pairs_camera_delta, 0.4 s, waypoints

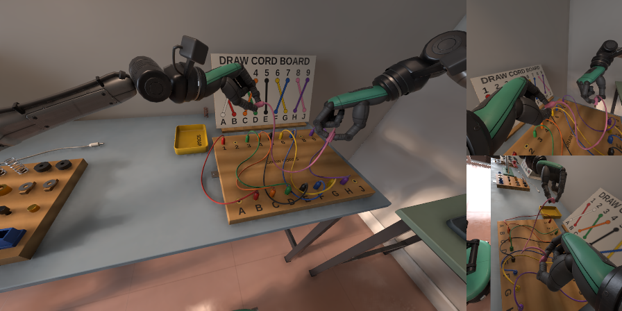R 235 -40 385, -20 88 44, -89 -35 30, 2, tips 18 33 107, 18 56 109, 7 45 63, -10 43 56, -22 42 51. L 52 -126 371, 71 46 53, -37 89 -28, 1, tips 15 -34 124, 16 -57 125, 7 -45 63, -10 -43 56, -22 -42 51. Base. Camera 1165, 6 -73 -69

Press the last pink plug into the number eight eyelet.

R: position x=+84 y=+48 z=+4 rotation rx=-1.3 ry=+6.4 rz=+5.6 grip=-2 thumb thumb_x=-1 thumb_y=+7 thumb_z=-4 index index_x=+2 index_y=-10 index_z=-6 middle middle_x=+0 middle_y=+0 middle_z=+0 ring ring_x=+0 ring_y=-1 ring_z=+0 little little_x=+0 little_y=+0 little_z=+0 | L: position x=+79 y=-39 z=-6 rotation rx=+5.6 ry=+15.9 rz=+0.1 grip=-1 thumb thumb_x=+3 thumb_y=-12 thumb_z=-4 index index_x=+2 index_y=+10 index_z=-4 ring ring_x=+0 ring_y=+0 ring_z=+0 little little_x=+1 little_y=+1 little_z=+1 | base forward=+0 left=+0 turn_left=+0.0
